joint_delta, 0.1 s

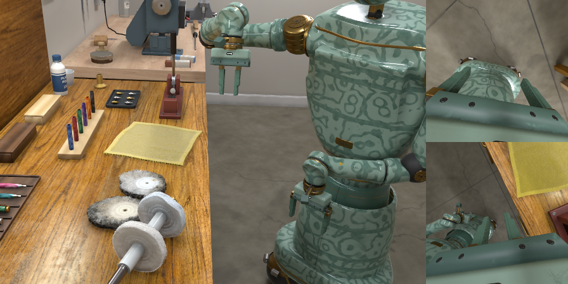R joints 75 71 -39 136 131 -116 70, 430 -266 928, 23 21 -95, 50 -86 -6, 31. L joints 10 -2 -51 94 30 -112 87, 284 -14 519, 0 0 -100, 0 -100 0, 110. Torso joints 183. Camera 1324 487 1343, -66 -60 -45, -69 73 5

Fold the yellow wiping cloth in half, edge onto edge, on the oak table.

R547504501503547476525500 L500502496516496490506500 T483
